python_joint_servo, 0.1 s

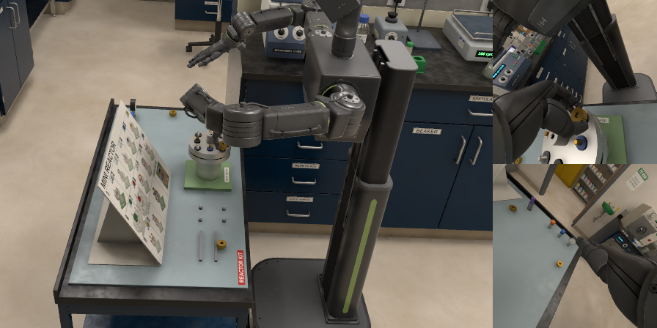R joints 94 99 -95 133 66 -60 39, 408 -371 208, 0 -1 -100, 100 1 0, 24, tips 46 87 62, 23 120 82, 4 126 89, -15 122 82, -33 103 72. L joints 99 31 -109 105 132 -66 -86, 376 38 167, 0 0 -100, 81 59 0, 20, tips 15 -21 105, 21 -54 106, 4 -55 106, -9 -36 47, -18 -35 43. Torso joints 731. Base. Camera 452 1534 1146, -8 -82 -57, -100 4 8
right.servo_j([1.646, 1.732, -1.658, 2.318, 1.152, -1.044, 0.687])
right.gripper.move(0.024)
right.move_thumb(0.046, 0.087, 0.062)
right.move_index(0.023, 0.120, 0.082)
right.move_middle(0.004, 0.126, 0.089)
right.move_ring(-0.015, 0.122, 0.082)
right.move_little(-0.033, 0.103, 0.072)
left.servo_j([1.726, 0.541, -1.911, 1.831, 2.312, -1.150, -1.493])
left.gripper.move(0.020)
left.move_thumb(0.015, -0.021, 0.105)
left.move_index(0.021, -0.054, 0.106)
left.move_middle(0.004, -0.055, 0.106)
left.move_ring(-0.009, -0.036, 0.047)
left.move_little(-0.018, -0.035, 0.043)
torso.move(0.731)
base.move(0.000, 0.000, 0.000)

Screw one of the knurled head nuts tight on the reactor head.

right.servo_j([1.646, 1.733, -1.657, 2.318, 1.153, -1.044, 0.687])
right.gripper.move(0.023)
right.move_middle(0.004, 0.129, 0.085)
right.move_little(-0.034, 0.102, 0.072)
left.servo_j([1.725, 0.530, -1.909, 1.822, 2.313, -1.169, -1.508])
left.gripper.move(0.023)
left.move_thumb(0.013, -0.020, 0.104)
left.move_index(0.021, -0.055, 0.106)
left.move_middle(0.004, -0.057, 0.106)
left.move_ring(-0.009, -0.035, 0.047)
